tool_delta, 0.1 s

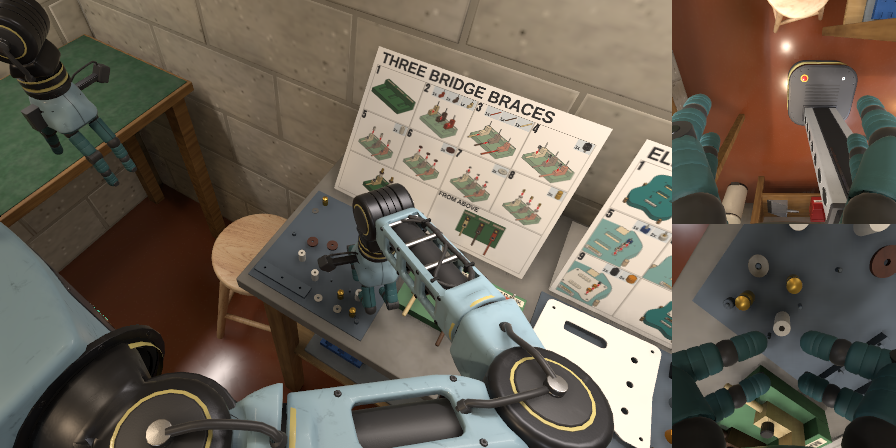R 76 672 347, 0 100 -1, -23 1 97, 21, tips 19 -19 109, 19 19 109, -19 18 109, -19 -18 109. L -392 506 500, 0 100 0, 86 0 -52, 112, tips 19 66 131, 19 -66 131, -19 -66 131, -19 66 131. Base. Camera 1553, 2 81 59, 100 -2 0

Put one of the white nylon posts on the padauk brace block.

R500500502500500500501t500500500i500500500m500500500r500500500 L500500500500500500500 B500500500
